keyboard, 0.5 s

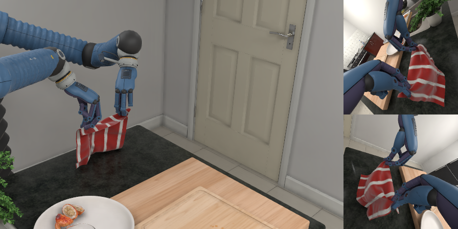R -253 691 1320, -4 100 1, 100 4 -2, 0, tips 15 33 144, 24 46 143, 6 44 142, -9 36 58. L -145 693 1423, 0 100 4, 1 -4 100, 0, tips 14 -29 144, 24 -43 142, 6 -43 143, -9 -36 58. Camera 1777, 1 44 90, 100 -3 0

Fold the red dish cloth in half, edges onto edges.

R> d54 f82 s55 L> d53 f82 s54
